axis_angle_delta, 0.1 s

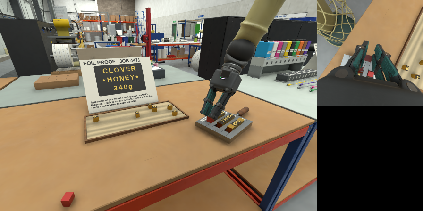R 485 -321 962, -3 55 -84, 100 5 0, 20. Base. Camera 225 105 1210, 72 -55 -43, -61 -80 0

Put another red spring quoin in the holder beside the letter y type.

position: -0.5 -2.5 -0.3; rotation: -0.71 -0.30 -0.64 0.6; gripper: 1.5
base: 0.0 0.0 0.0
